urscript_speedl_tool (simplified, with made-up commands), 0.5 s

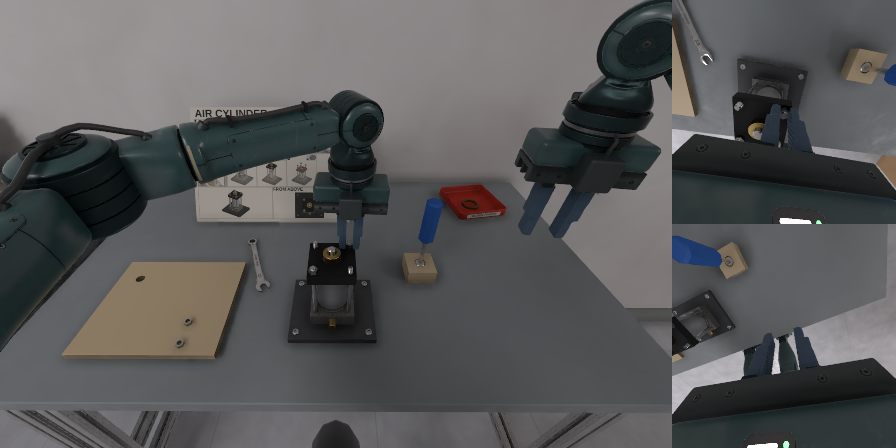R 273 240 304, 0 100 0, 99 0 -17, 28. L 23 336 384, 0 100 0, 100 0 -7, 12. Base. Head 0 38. Camera 496, 0 62 79, 100 0 0

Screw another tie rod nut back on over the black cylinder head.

right: speedl(in_tool([0.000, 0.000, 0.000, 0.00, 0.00, 0.00]), a=5)
right: rq_move(190)
left: speedl(in_tool([0.000, -0.001, 0.003, 0.00, 0.00, 1.47]), a=5)
left: rq_move(255)
set_base([0.000, 0.000, 0.000])
set_head([0.00, 0.00])
